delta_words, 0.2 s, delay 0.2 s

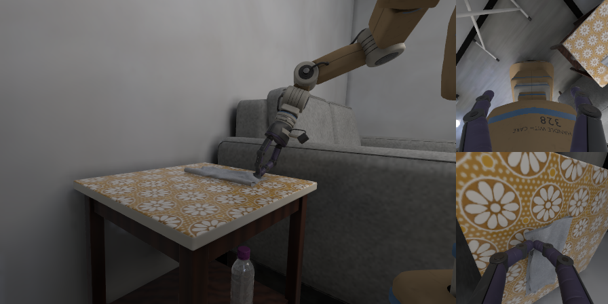R 98 127 682, -42 88 -23, -57 -45 -68, 0, tips 0 -5 147, 0 9 149. L 92 -268 116, 0 100 0, -9 0 100, 126, tips 0 75 146, 0 -74 147. Camera 650, 0 11 99, 100 -3 0

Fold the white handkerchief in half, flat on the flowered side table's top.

R right 8 up 2 near 2t500508497i500486494 L right 0
